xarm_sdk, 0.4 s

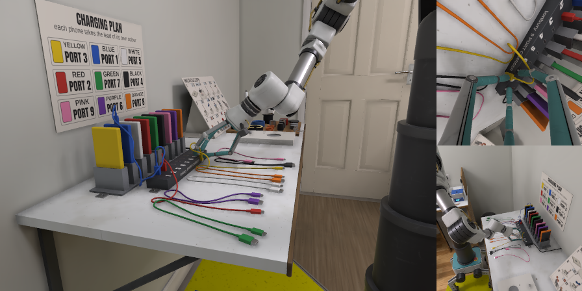R 531 -260 32, 71 0 -71, 71 0 71, 30, tips 0 -5 196, 23 17 201, -27 15 199. Base. Camera 214 562 286, 30 -92 -25, -95 -30 -2
arm.set_servo_cartesian([531.3, -259.8, 32.0, 135.1, -0.1, 90.1])
arm.set_gripper_position(148)
arm.move_thumb(0.0, -5.4, 195.8)
arm.move_index(23.3, 16.7, 201.0)
arm.move_middle(-26.6, 15.4, 199.2)
base.move(0.0, 0.0, 0.0)

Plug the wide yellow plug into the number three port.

arm.set_servo_cartesian([533.2, -266.9, 29.1, 134.8, 0.0, 90.0])
arm.set_gripper_position(139)
arm.move_thumb(0.0, 2.9, 199.9)
arm.move_index(23.6, 16.5, 201.0)
arm.move_middle(-26.8, 15.3, 199.1)
base.move(-0.1, 0.0, 0.0)
